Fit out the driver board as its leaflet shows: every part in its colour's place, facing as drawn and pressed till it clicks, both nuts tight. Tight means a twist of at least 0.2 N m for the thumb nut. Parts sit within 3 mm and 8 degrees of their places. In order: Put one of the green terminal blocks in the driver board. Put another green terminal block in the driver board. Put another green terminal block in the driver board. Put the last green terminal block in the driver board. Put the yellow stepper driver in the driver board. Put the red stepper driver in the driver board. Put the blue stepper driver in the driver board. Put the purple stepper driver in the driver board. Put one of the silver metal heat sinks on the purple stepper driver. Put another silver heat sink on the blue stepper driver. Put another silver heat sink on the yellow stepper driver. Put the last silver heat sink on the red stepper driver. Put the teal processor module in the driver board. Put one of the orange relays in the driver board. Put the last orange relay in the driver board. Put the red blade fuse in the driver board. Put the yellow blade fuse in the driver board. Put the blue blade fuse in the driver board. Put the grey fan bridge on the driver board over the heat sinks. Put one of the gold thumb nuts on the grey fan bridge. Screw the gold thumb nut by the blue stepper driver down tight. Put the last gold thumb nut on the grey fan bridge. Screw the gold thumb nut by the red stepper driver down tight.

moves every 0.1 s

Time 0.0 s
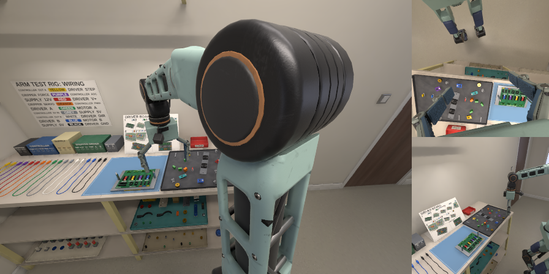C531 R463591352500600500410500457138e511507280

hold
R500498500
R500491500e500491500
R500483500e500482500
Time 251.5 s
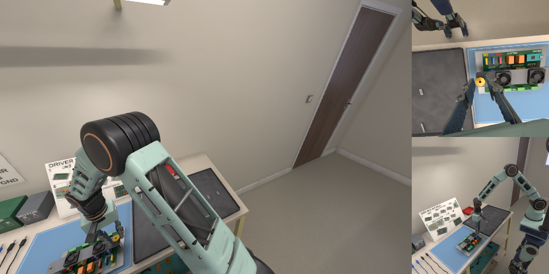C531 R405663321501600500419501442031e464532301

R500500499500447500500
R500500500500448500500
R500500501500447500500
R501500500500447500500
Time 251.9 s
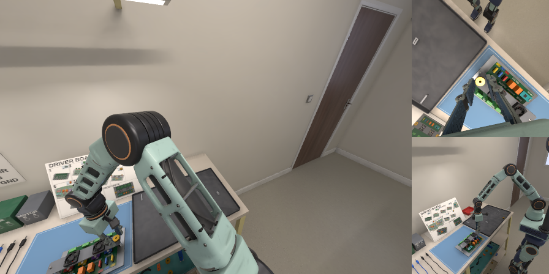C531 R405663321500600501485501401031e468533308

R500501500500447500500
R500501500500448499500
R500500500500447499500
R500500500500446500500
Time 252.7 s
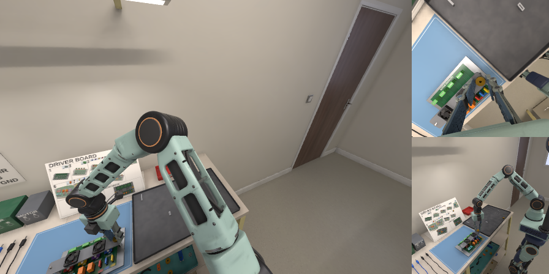C531 R405663321500600500600500499031e474540322

R500500500500450499500e508513518
R500500500500469500500
hold
R500500499500499500500
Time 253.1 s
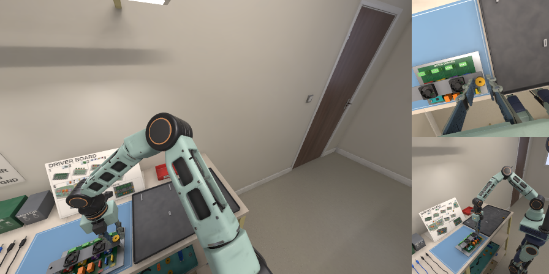C531 R405663321500600500589500546032e477543327

R499500500500500500468
hold
hold
hold
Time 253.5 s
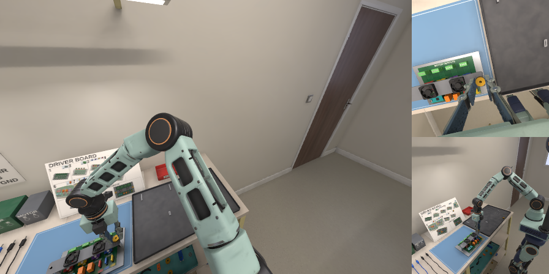C531 R405663321500600500589500546025e476543327

hold
hold
R500500500500504500500
R500500500500523500500
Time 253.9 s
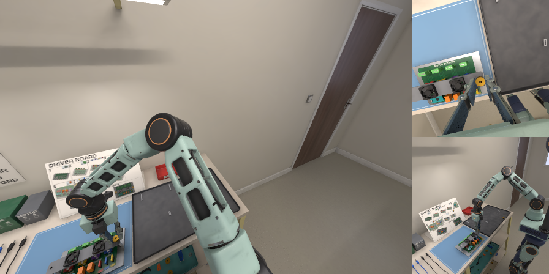C531 R405663321500600500590500543024e476543327

R500500500500543500500
R500500499500552500500
R500500499500553500500
R500500499500553500500
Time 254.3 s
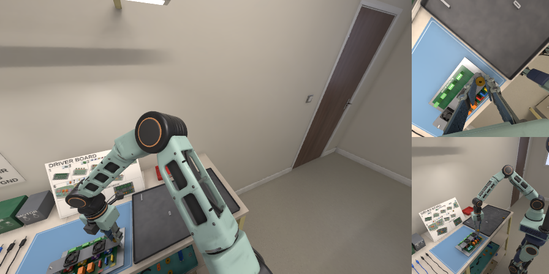C531 R405663321501600500596500473024e473539320

R500500499500553500500
R500500499500553500500
R500500499500553500500
R500500499500553500500
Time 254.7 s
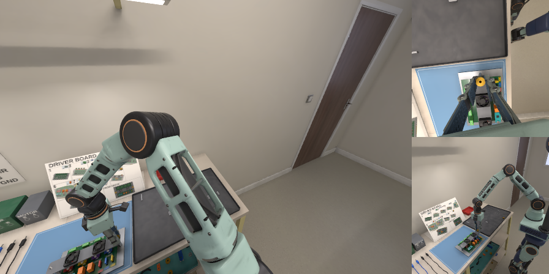C531 R405663321500600500547500412024e470535313

R500500499501553500500
R500500499501553500500
R500500499500554500500
R500500499500553500500
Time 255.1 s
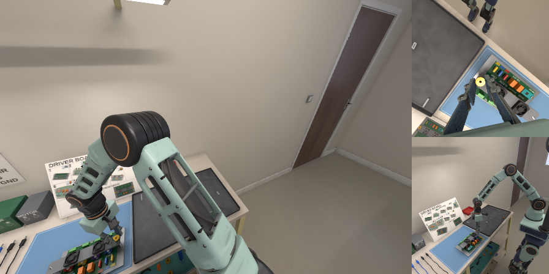C531 R405663321500600500469500405024e467533306

R500500499500553500500
R500500499500554500500
R500501499500553500500
R500500499500552500500
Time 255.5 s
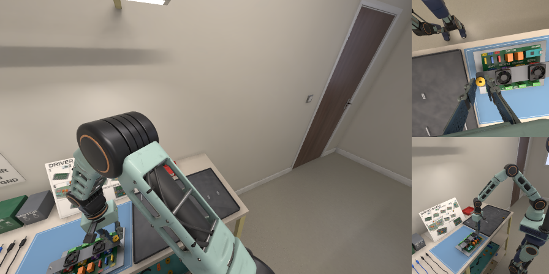C531 R405663321500600500410500457024e463532298

R500500499500553500500
R500501499500554500500
R500501499500553500500
R500501499500553500500
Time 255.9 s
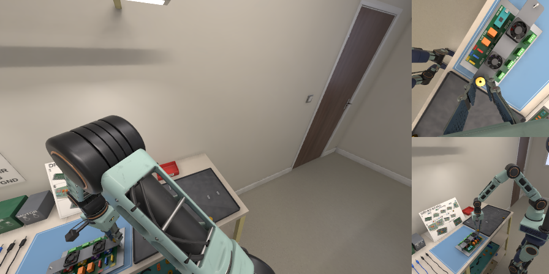C531 R405663321500600500406500535024e460532291

R500501499500554500500e493501486
R500501499500553500500
R500501499500553500500
R500501499500554500500
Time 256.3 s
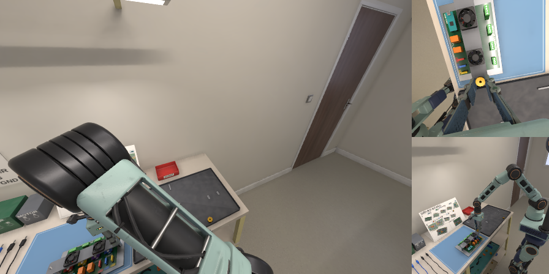C531 R405663322500600500461500592024e457532285

R500501499500553499500
R500501499500553499500
R500501499500549500500
R500501499500531500500
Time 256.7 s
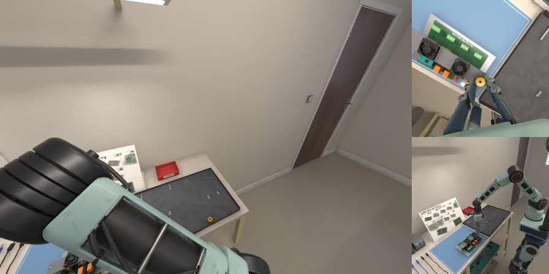C531 R405663322500600500537500593024e453534277

R500501499500511500500
hold
hold
R500501499500499500510
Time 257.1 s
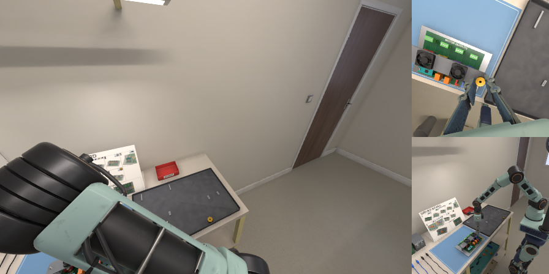C531 R405663322500600500547500588024e453535276

R500501499500499500508
hold
hold
R500500500500496500500
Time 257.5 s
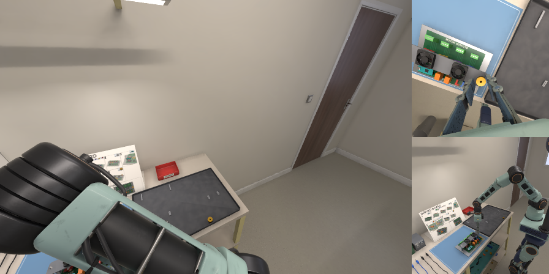C531 R405664321500600500546500589032e453535276

R500500500500477500500
R500499501500457499500
R500499501500448500500
R500500500500446500500
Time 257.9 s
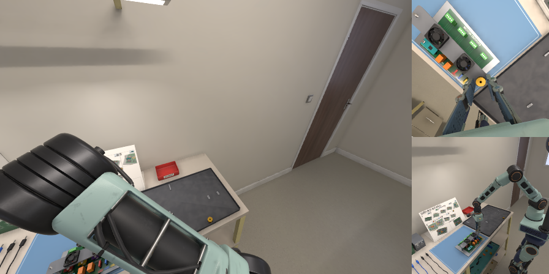C531 R405663321500600500494500600032e455533281

R501500500500447500500
R500500500500448500500
R500500500500447500500
R500500500500447500500
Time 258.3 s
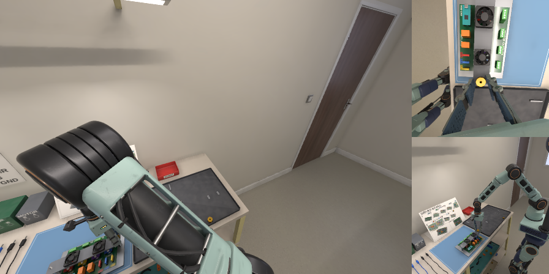C531 R405664321500600501424500565032e458532288

R500500500500446500500
R500500501500447500500
R500500500499447500500
R500500500500447499500e509501520
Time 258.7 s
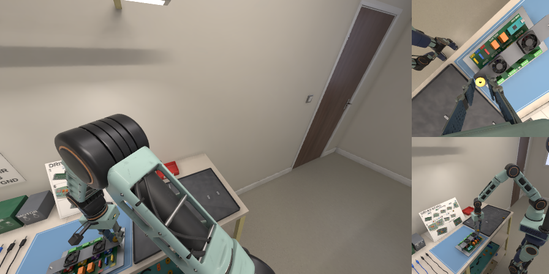C531 R405664321500600500400500490032e462532295

R500500500500447499500
R500500500500446500500
R500500500499447500500
R500500500500448500500
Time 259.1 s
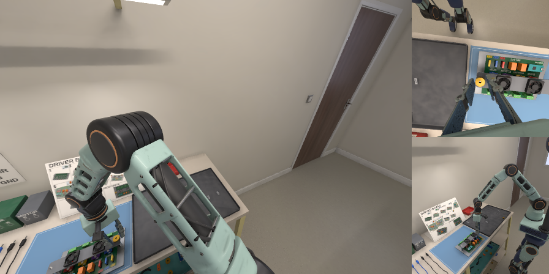C531 R405664321500600500439501420032e465533303

R500500501500448500500
R501500500500447500500
R500500500500446500500
R500501500500447499500
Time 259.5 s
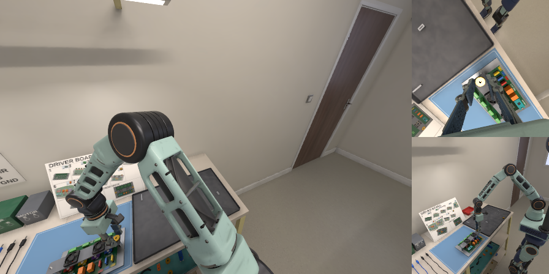C531 R405663321500600501505501400032e469534310

R500500500500448499500
R500500500500447500500
R500500500500447500500
R500500500500447500500
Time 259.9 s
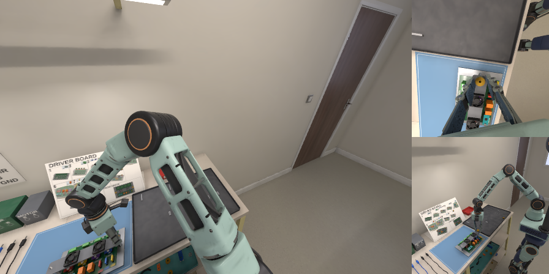C531 R405663321500600501582500443032e472537317

R500500500500447500500
R501501500500447499500
R500501500500446499500
R499500501500451500500
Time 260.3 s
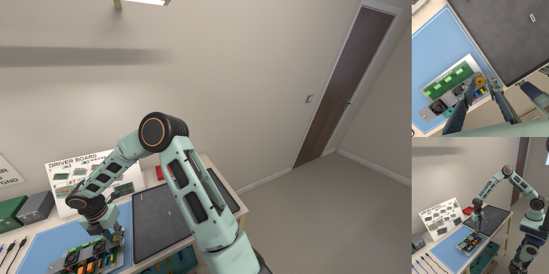C531 R405664321501600501598499520032e475541324

R500500500499470500500
R501500500500489500500
R500500500
R500500500500500500468
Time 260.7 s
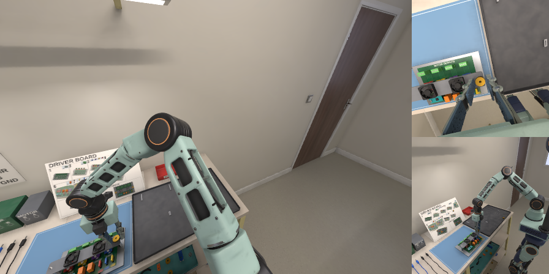C531 R405664321500600501589499546032e476543326

hold
hold
hold
hold
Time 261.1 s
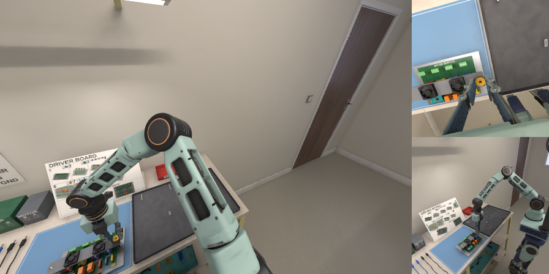C531 R405664321500600500589500546025e476543327

hold
R500500500500504500500
R500500500500522500500
R500500500500542500500e496493490
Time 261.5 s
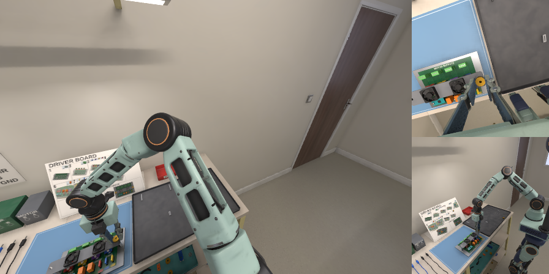C531 R405664321500600500594500533024e475542325

R500500500500551500500
R500500500500552500500
R500500500500551500500
R500500500500552500500
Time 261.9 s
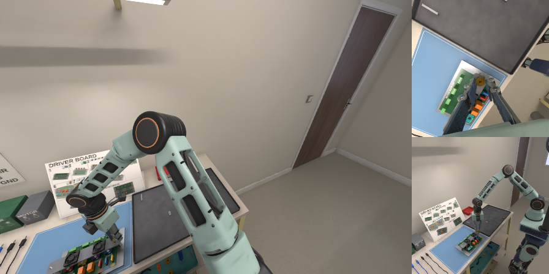C531 R405663321500600500590500457024e473538319

R500500499501552500500
R500500499501552500500
R500500499500551500500
R500500499500552500500
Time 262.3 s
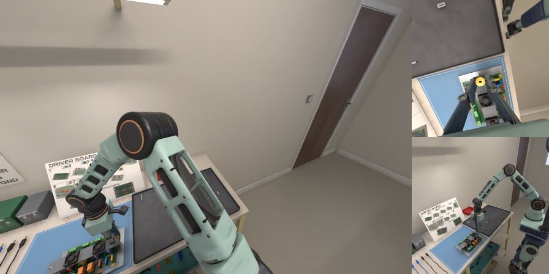C531 R405663321500600500533500406024e469535312

R500500499500553500500
R500500499500552500500
R500500499500552500500
R500500499500552500500
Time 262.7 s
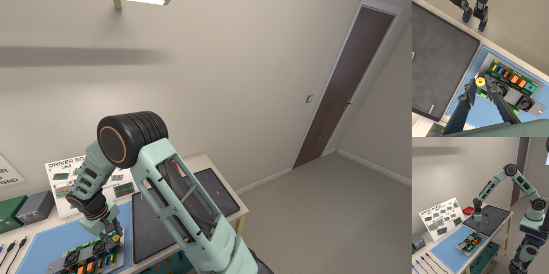C531 R405664321500600500456500410024e466533304

R500500499500552500500
R500500499500552500500
R500500499500551500500
R500500499500552500500
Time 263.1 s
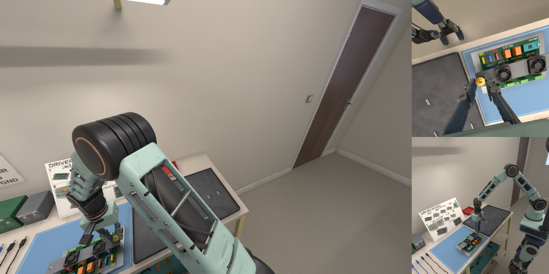C531 R405664321500600500405500468024e463532297

R500500499500552500500
R500500499500553500500
R500500499500552500500
R500500499500551500500e494500487
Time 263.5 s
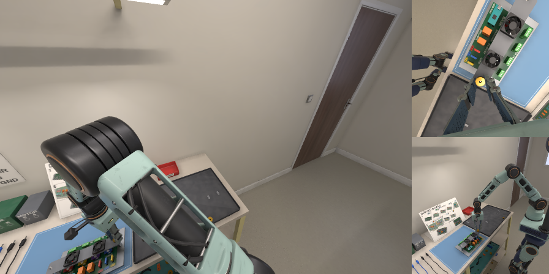C531 R405664321500600500411500545024e459532290

R500500499500552500500
R500500499500553500500
R500500499500553500500
R500500499500550500500
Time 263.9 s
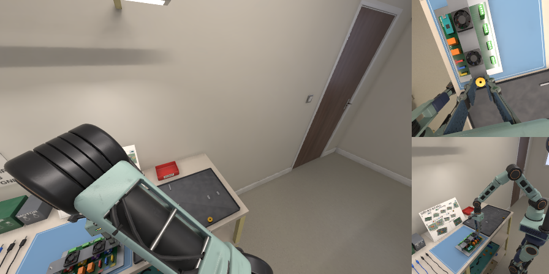C531 R405664321500600500468500595025e456533284

R501500499500532500500
hold
R501500499500502499500
hold
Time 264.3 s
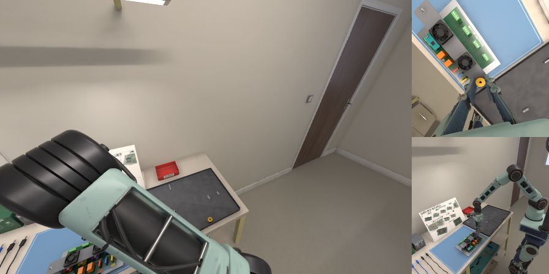C531 R404664321500600500495500600024e455533281

hold
R501500499500508500500
R501500499500514500500
R501500499500511500500
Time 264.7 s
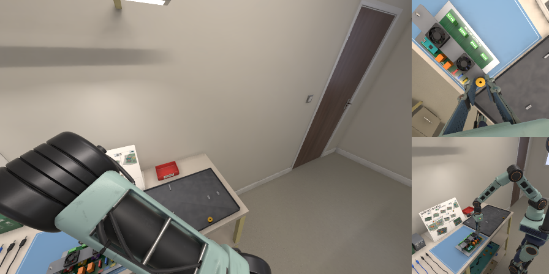C531 R404664322500600501505499600025e455533280

hold
hold
R501501499499501499511
hold
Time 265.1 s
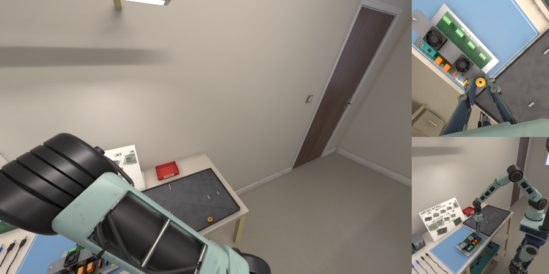C531 R404664322500600501509499600024e454534280

hold
hold
hold
hold
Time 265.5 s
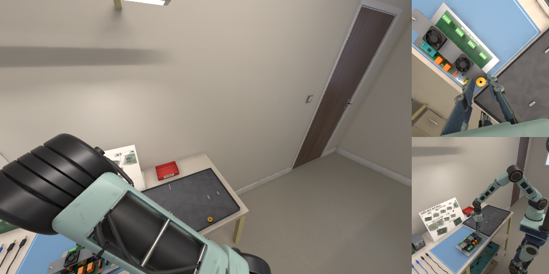C531 R405664321501600500509500600036e454534280

R503487501
R507474502500499500500
R513474503500494500500
R518483505500488500500
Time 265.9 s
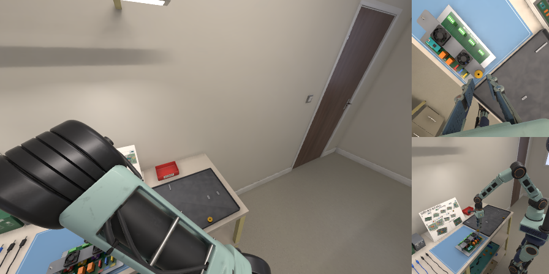C531 R409655322500600500503500600036e459529279

R524493507500483500500
R527498508500482500500
R529501508500481500500
R530503508500481500500
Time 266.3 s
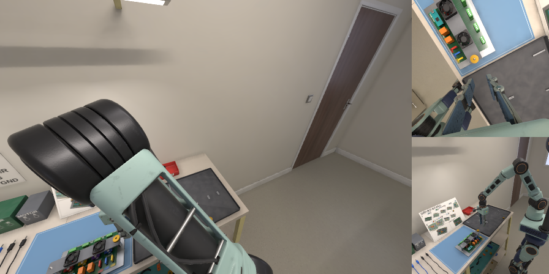C531 R421654326500600500475500597036e467523283

R531504508500482499500
R531503508500482499503
R530503509500481500500
R530503509500481500500
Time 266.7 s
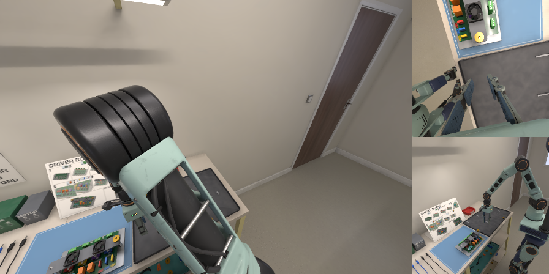C531 R434656329499600500449500586039e474520287

R531503509500482500500
R531504508500482499500
R531503509500482499500
R530503509500482500500
